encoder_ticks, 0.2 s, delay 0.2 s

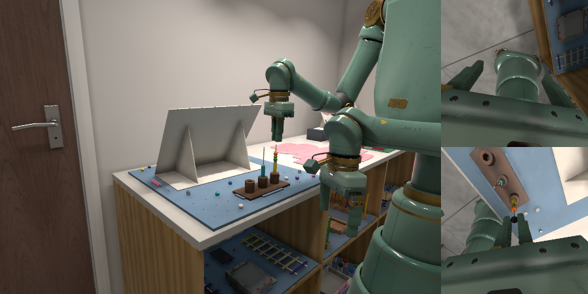R joints 15 10 -15 107 124 160 -66, 387 -209 978, 0 0 -100, 25 -97 0, 13. L joints 5 0 -27 91 40 -115 65, 334 100 848, 0 0 -100, 0 -100 0, 110. Torso joints 494. Base. Camera 657 617 1142, -9 -97 -23, -100 10 0
2219,2161,1882,3266,3454,3869,1293,13,2108,2051,1742,3084,2504,736,2791,110,494,0,0,2048

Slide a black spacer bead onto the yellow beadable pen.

2209,2143,1897,3258,3454,3839,1296,10,2108,2051,1742,3084,2504,736,2791,110,494,0,0,2048
